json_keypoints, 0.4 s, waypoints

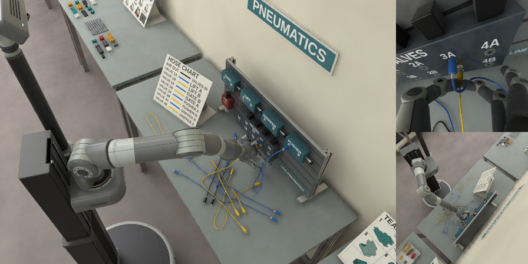R 808 157 84, 65 36 -67, 16 -93 -34, 5, tips 0 -19 159, 30 94 176, 0 9 162, -30 95 176. Base. Camera 299 -835 1515, 14 63 -76, 97 -24 -2
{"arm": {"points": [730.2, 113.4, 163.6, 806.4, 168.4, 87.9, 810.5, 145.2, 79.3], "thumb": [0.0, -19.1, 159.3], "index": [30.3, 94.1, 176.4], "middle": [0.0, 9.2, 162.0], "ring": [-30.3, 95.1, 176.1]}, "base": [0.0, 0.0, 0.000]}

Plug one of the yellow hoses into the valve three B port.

{"arm": {"points": [714.8, 113.2, 143.1, 809.8, 163.3, 88.7, 813.4, 144.9, 81.8], "thumb": [0.0, 4.6, 143.0], "index": [30.3, 94.2, 176.3], "middle": [0.0, -26.1, 132.4], "ring": [-30.3, 94.9, 176.2]}, "base": [0.2, 0.0, 0.000]}
